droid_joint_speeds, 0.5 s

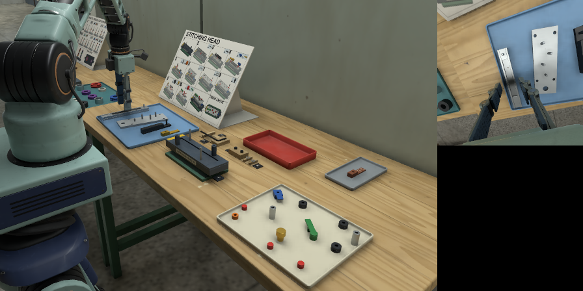R joints -50 59 7 64 -3 52 57, 413 538 58, 1 10 -99, -5 -99 -10, 46. Torso joints 430. Base. Camera -107 -693 522, 55 71 -45, 79 -61 1

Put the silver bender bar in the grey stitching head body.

[0.00, 0.07, -0.01, -0.02, 0.00, -0.06, 0.01, 0.67, 0.000, 0.000, 0.000, 0.000]
